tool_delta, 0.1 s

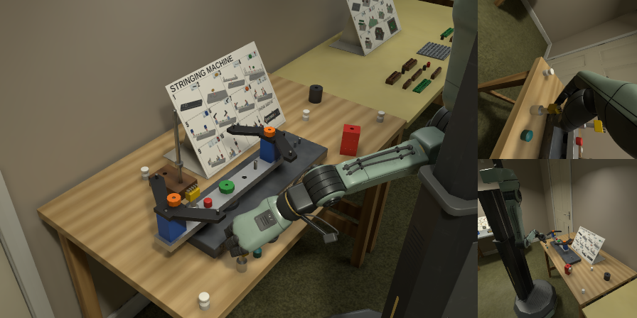R 14 815 763, -29 84 45, -84 0 -55, 8, tips 19 37 149, 21 75 150, 7 53 89, -14 48 79. Base. Camera 895, 0 59 81, 100 -1 0

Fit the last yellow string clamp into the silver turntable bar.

R500500500500500500494t500504500i501495500m500500500r500500500 B500500500
